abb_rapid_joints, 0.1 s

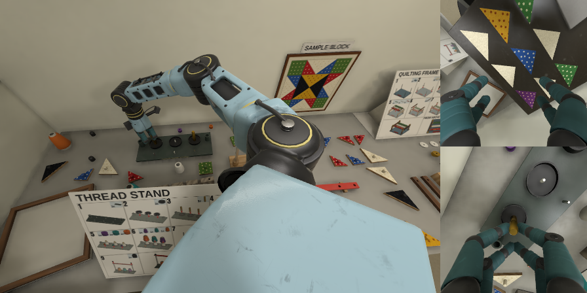R joints 84 43 -107 59 97 -70 -145, 573 -359 70, 0 0 -100, -94 35 0, 7, tips 19 -11 130, 19 12 130, -19 5 130, -19 -4 130. L joints 122 69 -107 108 -76 98 122, 435 316 313, 0 0 -100, 13 99 0, 80, tips 18 48 131, 19 -48 131, -19 -49 131, -19 48 131. Torso joints 737. Base. Head -64 52. Camera 88 -67 630, 27 -55 -79, -90 -44 0
T_ROB_R: MoveAbsJ [84.0,43.2,-107.1,58.6,97.3,-69.5,-144.7], vmax, fine, tool0;
T_ROB_R: g_MoveTo 6.9;
T_ROB_R: Set_thumb [18.5,-11.4,130.0];
T_ROB_R: Set_index [18.6,11.7,129.8];
T_ROB_R: Set_middle [-18.6,5.3,130.3];
T_ROB_R: Set_ring [-18.6,-4.1,130.4];
T_ROB_L: MoveAbsJ [121.5,69.1,-107.0,108.5,-75.7,98.3,121.5], vmax, fine, tool0;
T_ROB_L: g_MoveTo 80.4;
T_ROB_L: Set_thumb [18.1,48.2,130.8];
T_ROB_L: Set_index [18.6,-48.5,130.9];
T_ROB_L: Set_middle [-18.6,-48.5,131.0];
T_ROB_L: Set_ring [-18.6,48.4,131.2];
Set_torso [737.0];
Set_base [0.0,0.0,0.0];
Set_head [-63.6,52.2];

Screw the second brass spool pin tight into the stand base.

T_ROB_R: MoveAbsJ [83.6,42.2,-106.6,56.4,97.6,-70.0,-133.0], vmax, fine, tool0;
T_ROB_R: g_MoveTo 0.0;
T_ROB_R: Set_thumb [18.7,13.2,115.9];
T_ROB_R: Set_index [18.6,-22.4,106.0];
T_ROB_R: Set_middle [-18.6,-28.4,103.5];
T_ROB_R: Set_ring [-18.6,30.5,102.3];
T_ROB_L: g_MoveTo 81.0;
T_ROB_L: Set_thumb [18.2,48.4,130.8];
T_ROB_L: Set_index [18.6,-48.4,130.9];
T_ROB_L: Set_middle [-18.6,-48.5,130.9];
T_ROB_L: Set_ring [-18.6,48.4,131.1];
Set_base [-0.1,0.0,0.0];
